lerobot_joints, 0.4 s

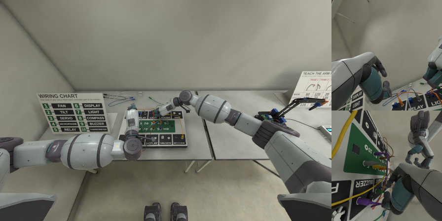R joints 60 34 -70 88 113 -45 -129, 661 64 89, 50 58 -64, -71 70 7, 6, tips 25 39 133, 26 77 136, 9 54 93. L joints 57 53 -95 131 -45 -99 101, 556 193 195, 76 21 -62, -60 -16 -79, 6, tips 24 -40 133, 26 -77 135, 9 -54 92. Torso joints 547. Base. Head 0 51. Camera 133 0 740, 63 0 -78, 0 -100 0
{"right_j1.pos": 60.1, "right_j2.pos": 34.0, "right_j3.pos": -70.2, "right_j4.pos": 88.2, "right_j5.pos": 112.5, "right_j6.pos": -44.8, "right_j7.pos": -129.1, "right_grip.pos": 5, "right_thumb_x.pos": 24.6, "right_thumb_y.pos": 39.4, "right_thumb_z.pos": 133.2, "right_index_x.pos": 26.5, "right_index_y.pos": 77.0, "right_index_z.pos": 135.6, "right_middle_x.pos": 8.7, "right_middle_y.pos": 54.0, "right_middle_z.pos": 93.2, "left_j1.pos": 57.4, "left_j2.pos": 52.9, "left_j3.pos": -95.5, "left_j4.pos": 130.7, "left_j5.pos": -45.0, "left_j6.pos": -99.1, "left_j7.pos": 101.4, "left_grip.pos": 5, "left_thumb_x.pos": 23.9, "left_thumb_y.pos": -39.8, "left_thumb_z.pos": 133.4, "left_index_x.pos": 26.3, "left_index_y.pos": -77.1, "left_index_z.pos": 135.2, "left_middle_x.pos": 8.6, "left_middle_y.pos": -54.5, "left_middle_z.pos": 92.4, "t1.pos": 546.7, "forward.pos": 0.0, "left.pos": 0.0, "turn_left.pos": 0.0, "pan.pos": 0.0, "tilt.pos": 50.9}

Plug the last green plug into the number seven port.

{"right_j1.pos": 65.1, "right_j2.pos": 37.7, "right_j3.pos": -70.7, "right_j4.pos": 95.4, "right_j5.pos": 112.3, "right_j6.pos": -45.2, "right_j7.pos": -121.3, "right_grip.pos": 5, "right_thumb_x.pos": 24.5, "right_thumb_y.pos": 39.5, "right_thumb_z.pos": 133.2, "right_index_x.pos": 26.5, "right_index_y.pos": 77.4, "right_index_z.pos": 135.5, "right_middle_x.pos": 8.7, "right_middle_y.pos": 54.1, "right_middle_z.pos": 93.3, "left_j1.pos": 57.3, "left_j2.pos": 52.8, "left_j3.pos": -95.5, "left_j4.pos": 130.6, "left_j5.pos": -45.0, "left_j6.pos": -99.1, "left_j7.pos": 101.4, "left_grip.pos": 5, "left_thumb_x.pos": 24.0, "left_thumb_y.pos": -39.9, "left_thumb_z.pos": 133.4, "left_index_x.pos": 26.1, "left_index_y.pos": -77.5, "left_index_z.pos": 135.2, "left_middle_x.pos": 8.6, "left_middle_y.pos": -54.5, "left_middle_z.pos": 92.6, "t1.pos": 547.1, "forward.pos": 0.0, "left.pos": -0.1, "turn_left.pos": 0.0, "pan.pos": -0.1, "tilt.pos": 50.7}
